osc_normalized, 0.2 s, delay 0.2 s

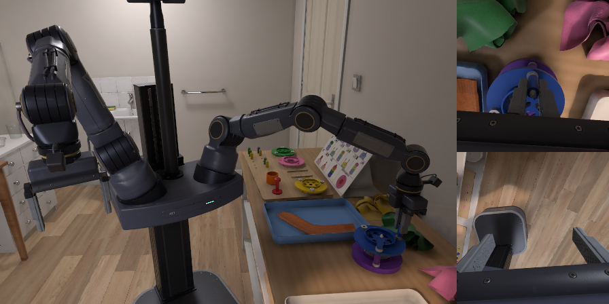R 410 -345 1098, 0 0 -100, 0 -100 0, 110. L 598 495 875, 0 0 -100, 91 -41 0, 14. Base. Camera 1014 -330 1410, -82 46 -34, 50 87 -3

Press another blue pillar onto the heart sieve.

[-0.002, 0.001, 0.001, 0.000, 0.000, 0.000, -1.00, 0.001, -0.003, -0.033, 0.000, 0.000, 0.000, 1.00, 0.000, 0.000, 0.000]
